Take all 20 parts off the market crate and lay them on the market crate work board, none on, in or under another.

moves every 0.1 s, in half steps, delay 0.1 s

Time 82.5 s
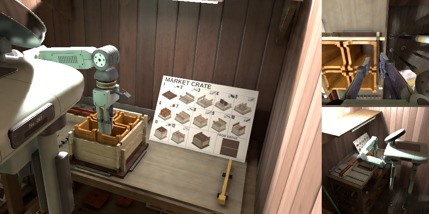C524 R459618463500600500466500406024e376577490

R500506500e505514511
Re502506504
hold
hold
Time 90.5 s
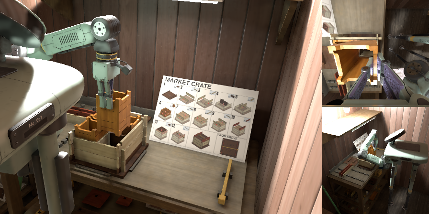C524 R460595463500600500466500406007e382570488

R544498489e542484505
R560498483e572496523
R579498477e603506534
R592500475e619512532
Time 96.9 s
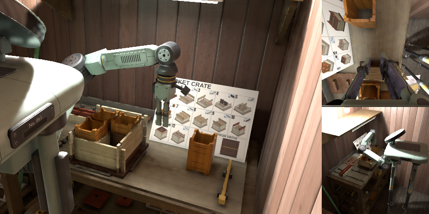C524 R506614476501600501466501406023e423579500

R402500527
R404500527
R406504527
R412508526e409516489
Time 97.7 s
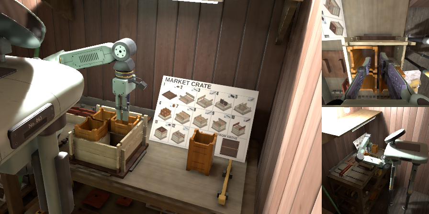C524 R470616485500600501466501406023e386585499

R496518502
R500512500
R500506500
R500502500
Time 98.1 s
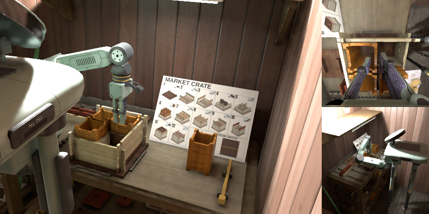C524 R468619486500600500466500406023e384588499

hold
hold
R500504500
R500510500
R500518500
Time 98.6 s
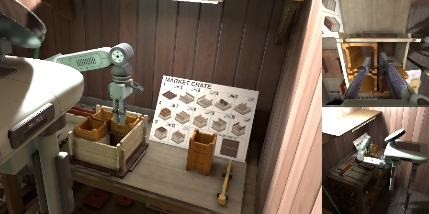C524 R468620486500600500466500406023e384588499

R500522500500500500503
R500524500500500500503
R500524500498500500503
R498524500498500500495
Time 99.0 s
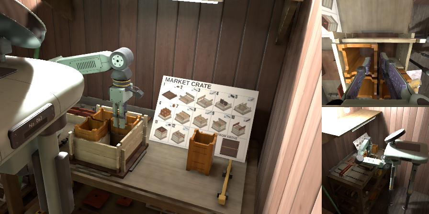C524 R468624486500600500466500406027e383590500

R498524500
R500520498
R500514500
R500506500
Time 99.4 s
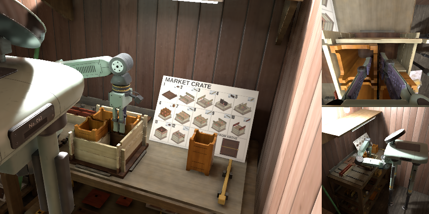C524 R468629486500600500466500406022e383592500

hold
hold
R500500500500500500478
hold
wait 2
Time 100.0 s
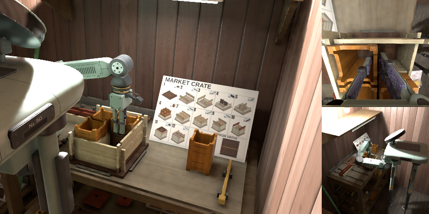C524 R468630486500600500466499406022e382593500

hold
hold
hold
hold
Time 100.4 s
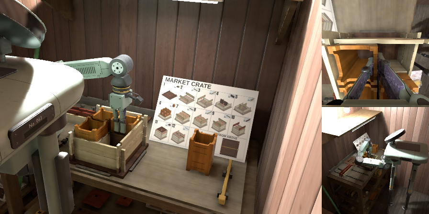C524 R468630486500600500466499406008e382593500

hold
hold
hold
hold
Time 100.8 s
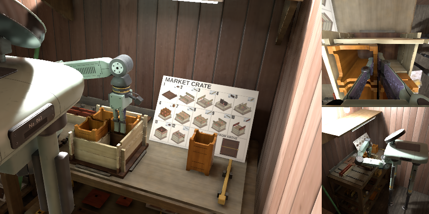C524 R468630486500600499466499406007e382593500

R500498500
R500494500
R502490500
R502488500
R500486498
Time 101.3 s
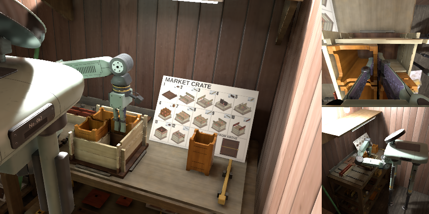C524 R468629486500600499466499406007e383592500

R500484498502502498500
R500480500
R500478500
R500478500
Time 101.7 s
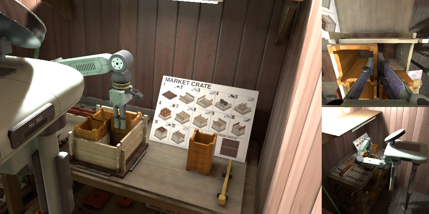C524 R468625486500600500465500406007e383590500

R500480500
R500482500
R500486500
hold
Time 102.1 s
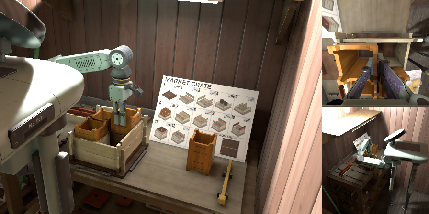C524 R468622486500600500465500406007e383589499

hold
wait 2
R500494500
R500490500
R500482500
